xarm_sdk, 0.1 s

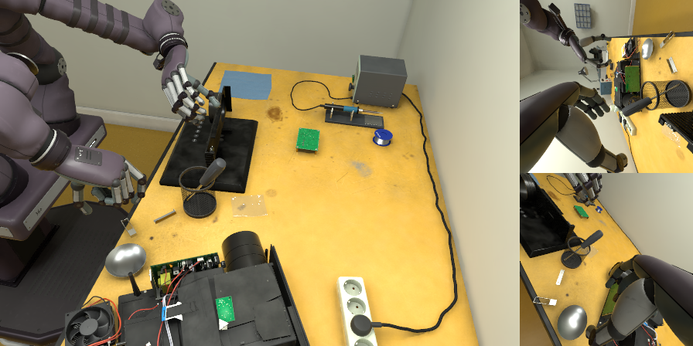R 490 -264 960, 0 -1 -100, 89 45 0, 45, tips 15 -2 139, 15 82 136, 6 35 79, -9 32 70, -22 32 63. L 593 7 1003, 76 -24 -60, 19 97 -15, 76, tips 15 3 140, 21 -88 141, 4 -88 141, -12 -88 136, -28 -91 121. Camera 823 -684 1493, -11 72 -69, 98 17 3
right.set_servo_cartesian([489.8, -263.8, 960.2, -179.8, 0.2, 116.8])
right.set_gripper_position(337)
right.move_thumb(15.4, -1.9, 138.8)
right.move_index(15.0, 81.8, 135.6)
right.move_middle(6.3, 35.0, 79.3)
right.move_ring(-9.0, 32.2, 69.6)
right.move_little(-22.0, 31.7, 62.8)
left.set_servo_cartesian([592.7, 7.4, 1003.0, -166.0, 51.6, -180.0])
left.set_gripper_position(566)
left.move_thumb(15.2, 3.5, 139.8)
left.move_index(21.0, -87.5, 141.1)
left.move_middle(3.7, -87.7, 140.8)
left.move_ring(-12.3, -88.2, 136.3)
left.move_little(-27.8, -90.8, 121.0)

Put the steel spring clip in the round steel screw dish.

right.set_servo_cartesian([476.1, -230.9, 903.1, -179.9, -0.1, 125.8])
right.set_gripper_position(235)
right.move_thumb(15.4, 8.8, 124.3)
right.move_index(15.0, 74.7, 124.4)
right.move_middle(6.3, 35.0, 80.3)
right.move_ring(-9.0, 32.2, 70.1)
right.move_little(-21.8, 31.7, 62.9)
left.set_servo_cartesian([594.4, 24.5, 1005.9, -164.5, 49.8, -175.4])
left.set_gripper_position(594)
left.move_thumb(15.2, 5.3, 139.7)
left.move_index(21.0, -88.8, 141.1)
left.move_middle(3.7, -89.0, 140.8)
left.move_ring(-12.2, -89.6, 136.3)
left.move_little(-27.7, -92.1, 120.9)
